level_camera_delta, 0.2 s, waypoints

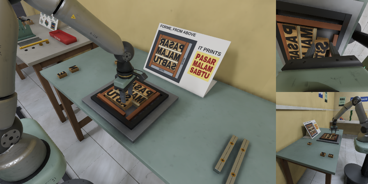R -55 497 540, 0 100 0, -48 0 -88, 49. Base. Camera 587, -1 66 75, 100 1 0

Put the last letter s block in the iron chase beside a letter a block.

R516506482500521499489
